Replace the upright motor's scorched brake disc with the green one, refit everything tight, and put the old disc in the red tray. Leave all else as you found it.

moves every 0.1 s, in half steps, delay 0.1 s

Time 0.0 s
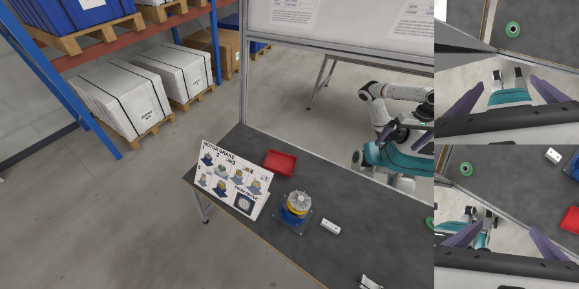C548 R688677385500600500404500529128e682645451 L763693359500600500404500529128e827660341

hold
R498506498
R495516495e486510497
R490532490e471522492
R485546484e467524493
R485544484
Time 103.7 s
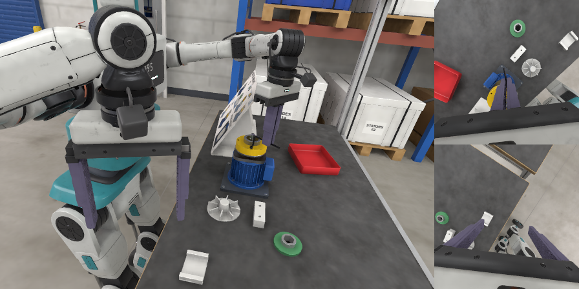C529 R475580325500600500402500480122e412538295 L544586410500600500423500436004e527532482

L492504506500506500500
L494504503499504499500
L499504501
L500508500
L500510500
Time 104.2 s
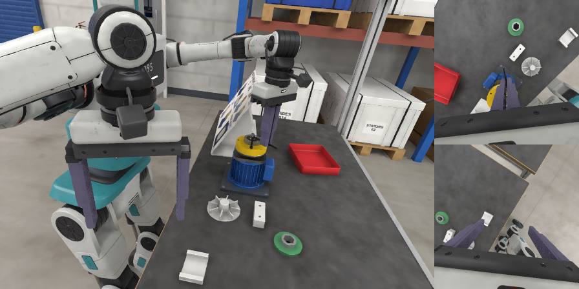C529 R475580325500600500402500480122e412538295 L542587410500600499421500439004e527533483

L500506500
hold
hold
L507502507500478500500
L514502515500452500500
L518500527500424500500
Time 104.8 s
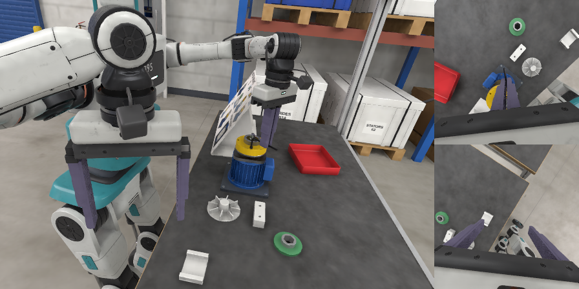C529 R475580325500600500402500480122e412538295 L543588411500600500429500429004e527533485

L520500537500402500500
L514500545501390501500
L504500547501388501500
L494500546501390501500
L485500543501390501500e492488544
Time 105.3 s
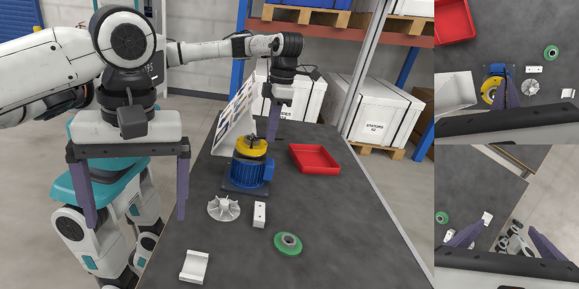C529 R475580325500600500402500480122e412538295 L547588421500600499507499400004e527533493

L475500540501390501500
L466500534501388501500
L460500526501388501500
L457500518500390503500
L454500507500390503500e492482515
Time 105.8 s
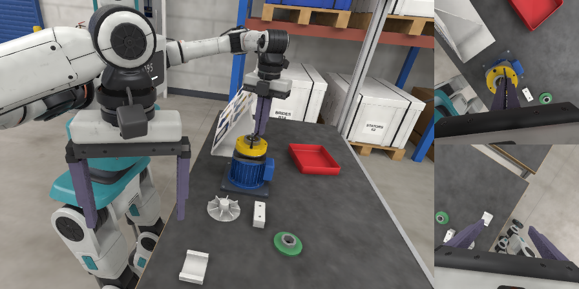C529 R475580325500600500402500480122e412539295 L539588432501600500595499467004e524529506

L455500497499388501500e493476505
L455500487499388501500
L459500477499388501500
L464500468499388501500
L473500462499388501500
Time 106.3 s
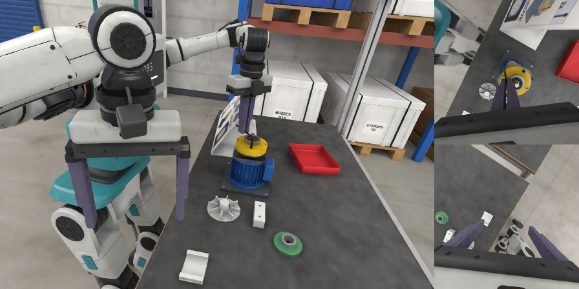C529 R475580325500600500402500480122e412538295 L526588430500600500574499567004e523523503

L482500457499388501500e496472459
L491500454499388499500e495470455
L500500452499388499500e495474455
L510500453499390499500
L520500456499390499500
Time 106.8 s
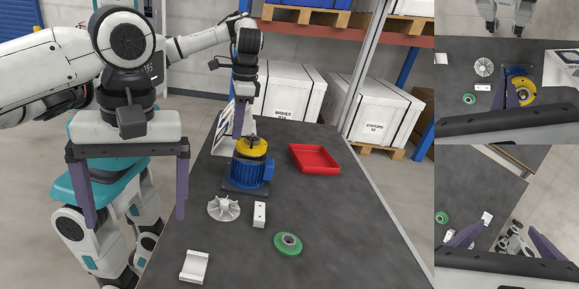C529 R475580325500600500402500480122e412538295 L522588417499600501478499597004e522516491

L528500460499390499500
L531500471499404499500
L527500482500426497500
L514500494500468497500
L500498503500508497500
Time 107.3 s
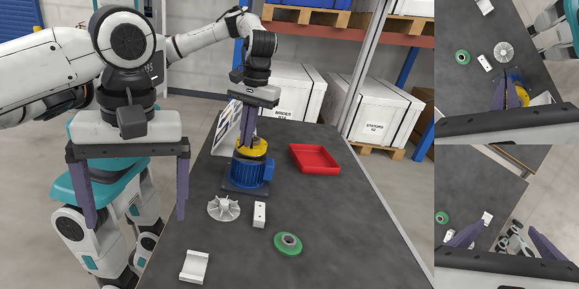C529 R475580325500600500402500480122e412538295 L529588409499600500412499548004e520513484

L496492504499516499500
L497486503500508500500
L496488504503518500500
L488492508500538500500
L480496519500568500500
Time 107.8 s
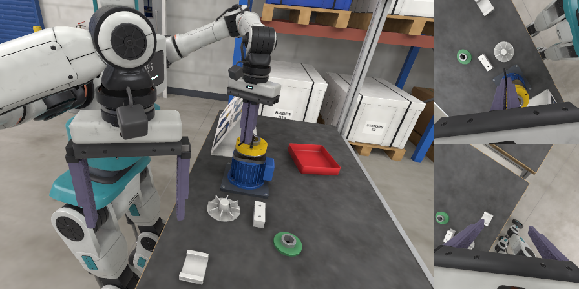C529 R475580325500600500402500480122e412538295 L528586410500600500419500558004e520513485

L476500532500594500500
L479500541500608500500
L488500546501612501500e505518545
L498502547501612501500e504520544
L508502545500614500500e504526544
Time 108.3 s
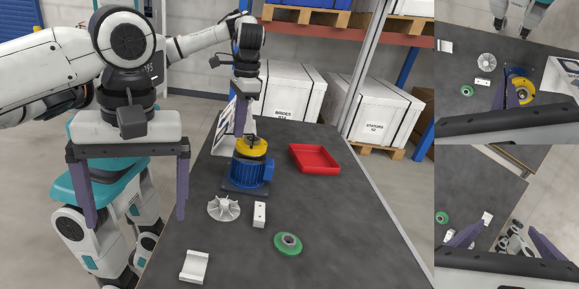C529 R475580325500600500402500480122e412539295 L523586421500600500503500600004e522518497

L518500543500614500500e504528541
L527500538500614500500e503526535
L536500532503614500500
L544500523501614499500
L546502512500616500500
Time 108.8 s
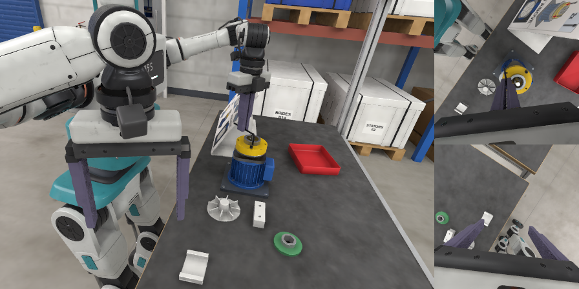C529 R475580325500600500402500480122e412538295 L529586430500600500585500553004e523524505

L548502503500616500500
L546500493501614499500
L543500482500614497500e507508474
L541500472500614497500e507506468
L535500464500614500500e508508459
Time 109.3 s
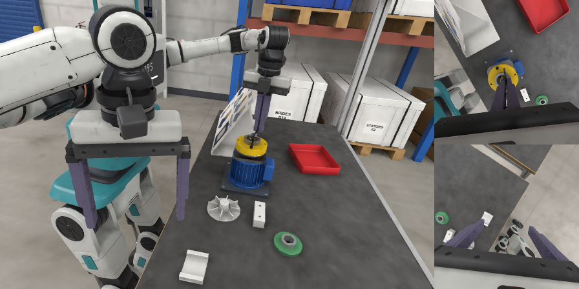C529 R475580325500600500402500480122e412538295 L541586430500600500586500449004e525530503

L525500458500616500500e507508453
L516500455500616497500e506506452
L505500453500614497500e503504455
L496500453500614500500
L485500454500614500500
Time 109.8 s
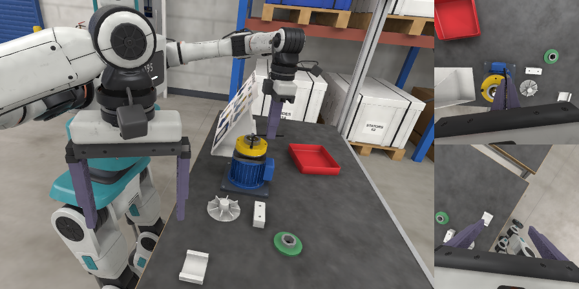C529 R475580325500600500402500480122e412538295 L547586419500600500494500400004e527532490

L478502459499612499500
L476500467499598499500
L476500479500578500500
L485500489500546500500
hold
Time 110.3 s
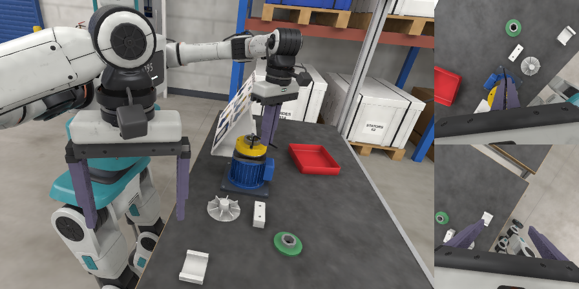C529 R475580325500600500402500480122e412538295 L541586409500600500413500451004e527533481

hold
hold
L496502502500504500500
L492504503501510501500
L493504502
